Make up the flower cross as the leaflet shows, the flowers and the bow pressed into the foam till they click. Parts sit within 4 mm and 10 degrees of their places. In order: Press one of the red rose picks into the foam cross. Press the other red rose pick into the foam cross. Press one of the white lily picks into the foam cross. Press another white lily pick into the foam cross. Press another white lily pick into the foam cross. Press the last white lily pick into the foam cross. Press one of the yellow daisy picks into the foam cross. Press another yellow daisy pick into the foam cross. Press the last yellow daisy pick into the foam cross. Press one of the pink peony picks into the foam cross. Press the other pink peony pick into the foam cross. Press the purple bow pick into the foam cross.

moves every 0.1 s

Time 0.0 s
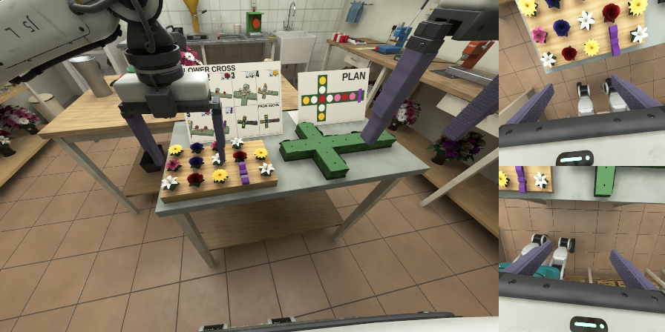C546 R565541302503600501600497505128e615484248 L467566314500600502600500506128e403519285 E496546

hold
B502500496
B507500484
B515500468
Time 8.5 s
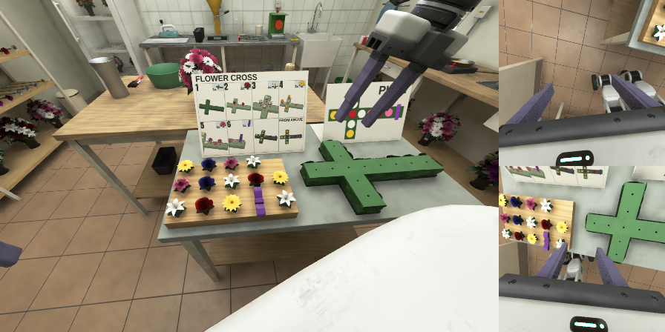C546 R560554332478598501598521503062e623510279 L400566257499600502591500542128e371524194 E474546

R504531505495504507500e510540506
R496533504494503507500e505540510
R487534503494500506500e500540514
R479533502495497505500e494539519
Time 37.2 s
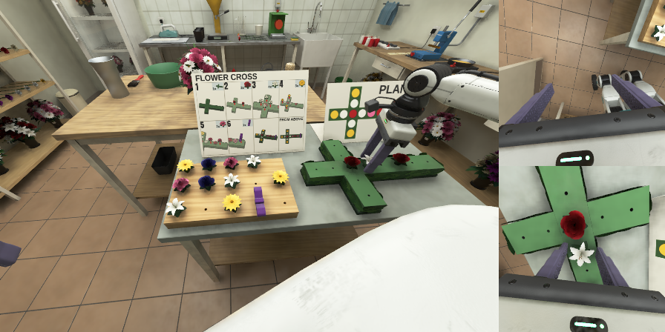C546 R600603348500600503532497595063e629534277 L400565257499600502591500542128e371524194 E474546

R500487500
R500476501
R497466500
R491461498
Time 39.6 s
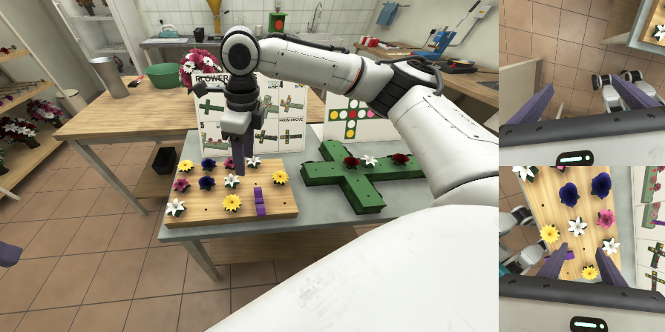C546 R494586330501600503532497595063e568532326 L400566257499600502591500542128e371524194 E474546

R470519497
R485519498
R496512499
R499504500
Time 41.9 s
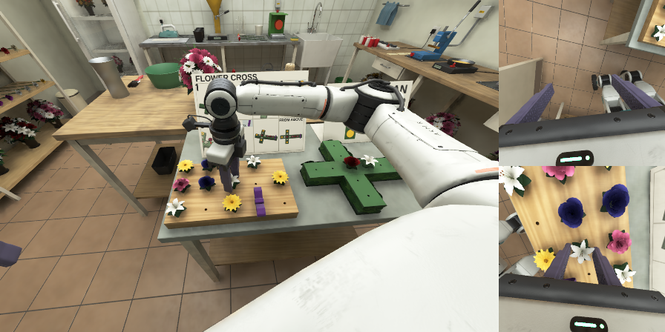C546 R486605329500600503532497595048e562541327 L400565257499600502591500542128e371524194 E474546

R500480500500500500490
R501468500e500482501
R503460500e501477500
R512457503
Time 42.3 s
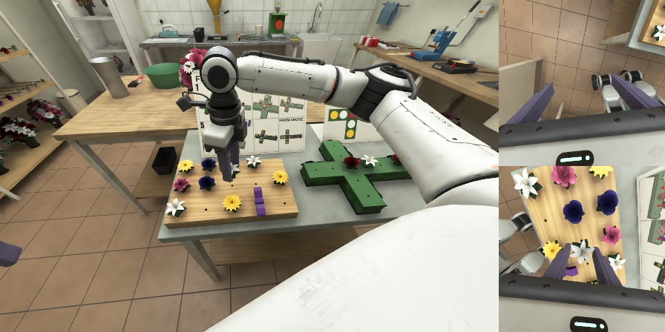C546 R488590329500600503532497595048e562534327 L400566257499600502591500542128e371524194 E474546

R525459507
R538468509e534482494
R547481510e544484490
R552492510e547494487
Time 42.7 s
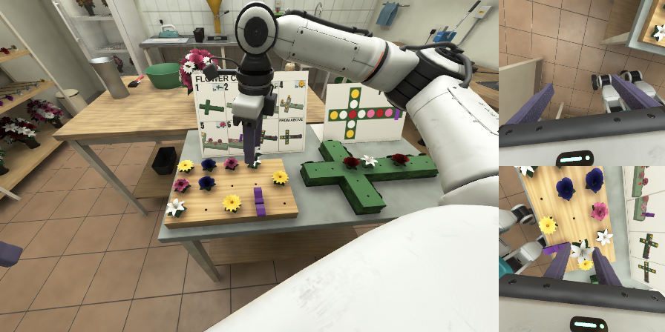C546 R505578333499600503532497595048e576527324 L400566257499600502591500542128e371524194 E474546

R554499509
R554500509
R554500510
R554500510
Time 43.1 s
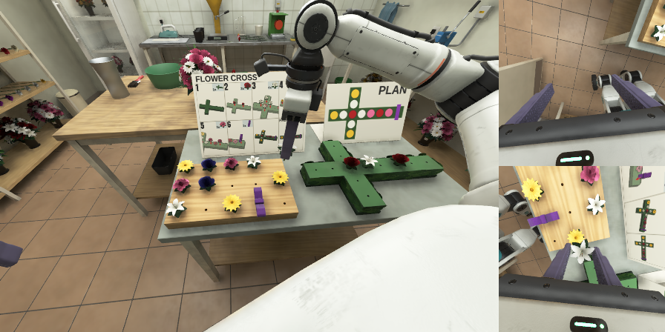C546 R529578337499600503532498595048e597529316 L400566257500600502591500542128e371524194 E474546

R554500509
R553500509
R553501510
R552502511
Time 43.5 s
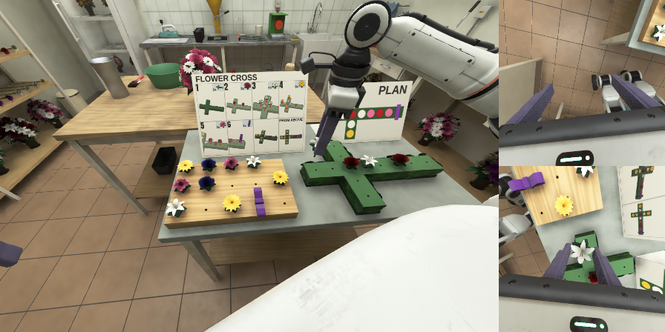C546 R552578341499600503532498595048e612532304 L400566257500600502591500542128e371524194 E474546

R552503511
R546513509
R535529506
R522535504
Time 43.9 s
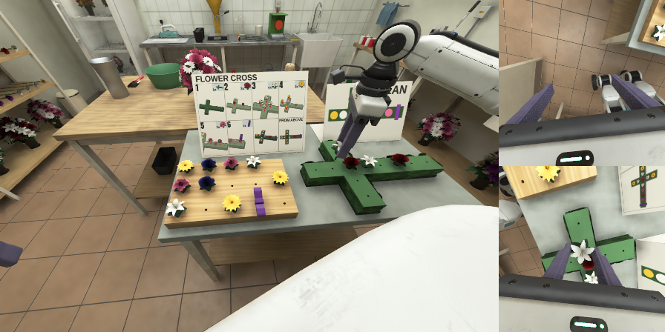C546 R570587345500600502532498595048e621534292 L400566257499600502591500542128e371524194 E474546

R510530502
R503520500
R500508500
hold
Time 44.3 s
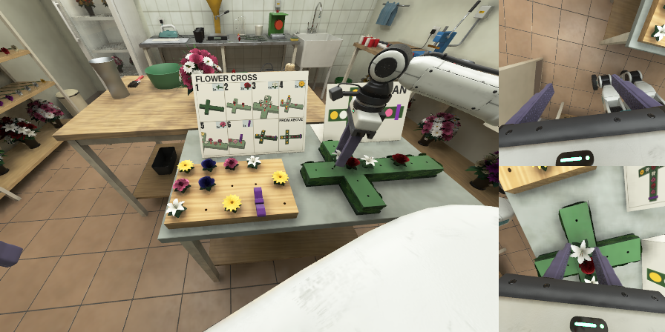C546 R572594345500600503532497595048e623535289 L400566257499600502591500542128e371524194 E474546

hold
R499502501
R499505501
R500507501
R500509500
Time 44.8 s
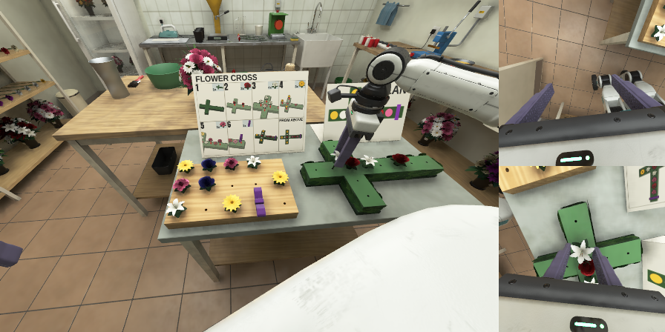C546 R572596345500600503532497595048e623535290 L400566257499600502591500542128e371524194 E474546

R500512500
R500515501
R500516501
R500515501
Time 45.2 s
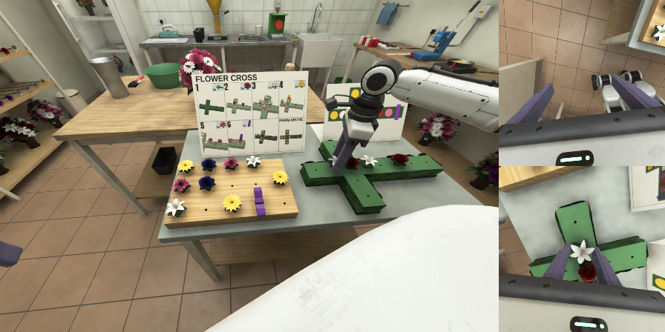C546 R572602345500600502532498595048e623536290 L400566257499600502591500542128e371524194 E474546

R500509501
hold
hold
R500505502500500500515
R500505502500500500514
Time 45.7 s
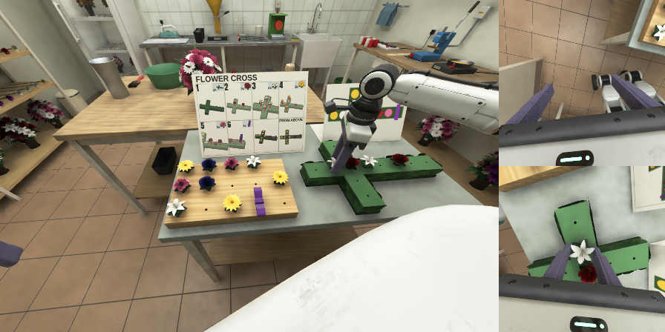C546 R572603346500600503532498595048e623536290 L400566257499600502591500542128e371524194 E474546

hold
hold
R500499500
R501487498
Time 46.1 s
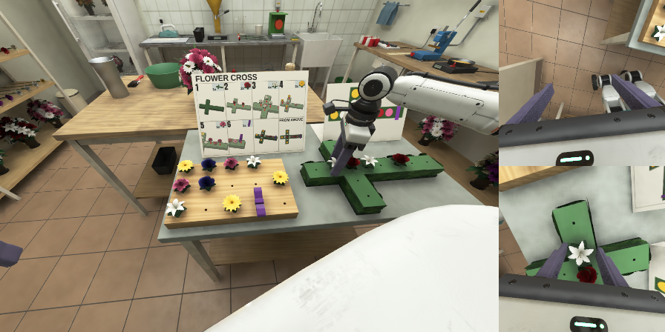C546 R572604346500600503532498595063e623536289 L400566257499600502591500542128e371524194 E474546

R501475499
R498465500500501500500
R492461500500504500500
R476469501500508500500
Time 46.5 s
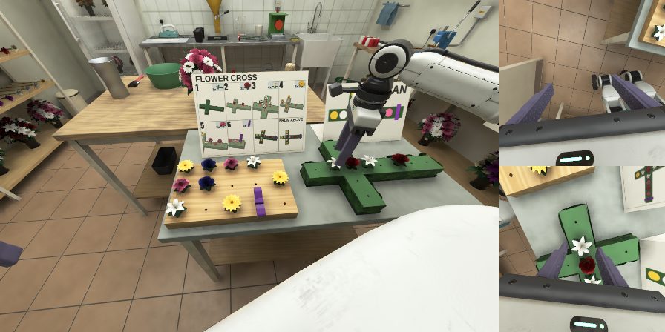C546 R570590345500600503534497594062e622535291 L400566257499600502591500542128e371524194 E474546

R459480502500511500500
R450491503500513500500e473496533 Le500501500
R448498504500514500500e469494533
R448499504500515500500
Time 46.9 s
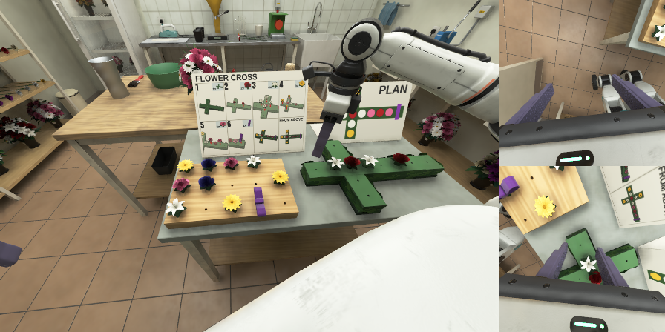C546 R551584347501600503551497586062e611533304 L400565257499600502591500542128e371524194 E474546

R447499503499516500500
R447499503500516501500
R447500503500515501500
R448501503500514501500
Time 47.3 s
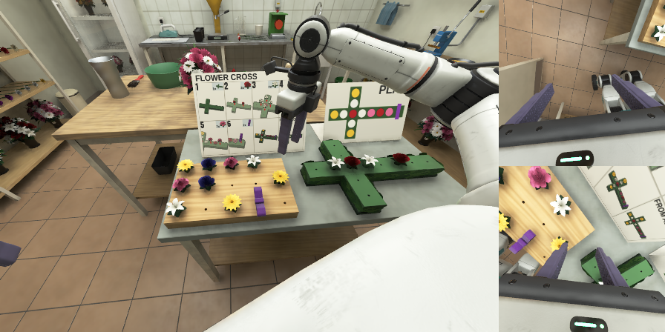C546 R528584348502600502570497571062e594531317 L400565257499600502591500542128e371524194 E474546

R450504504500514500500
R453511504501512500500e461498515
R459517503501509501500
R473520502501505501500
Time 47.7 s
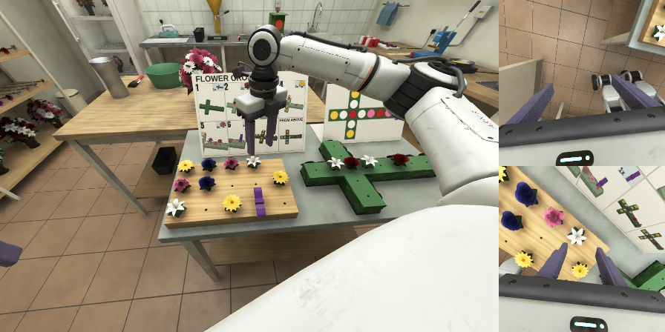C546 R507589350502600502582497557062e577532324 L400566257499600502591500542128e371524194 E474546

R487520501
R496512500500500501500
R500504500
hold
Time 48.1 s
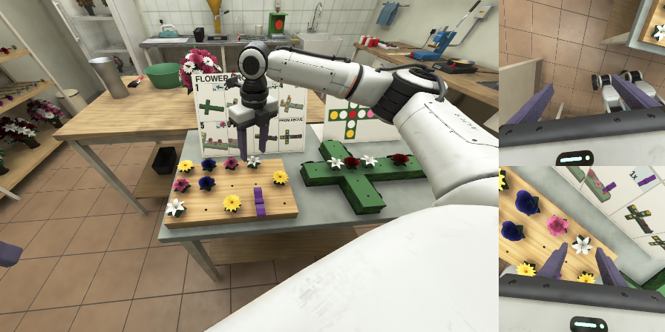C546 R504594350502600502583497556062e574534325 L400566257499600502591500542128e371524194 E474546

hold
R501509501
R502517501
R501522500
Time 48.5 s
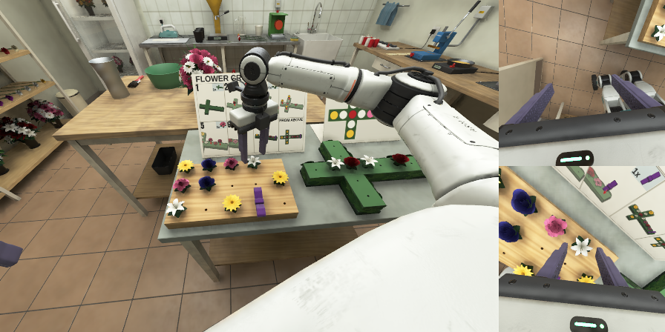C546 R504598350502600502583497556062e575536325 L400566257499600502591500542128e371524194 E474546

R500521500
R500516500
R500509500
R500504500
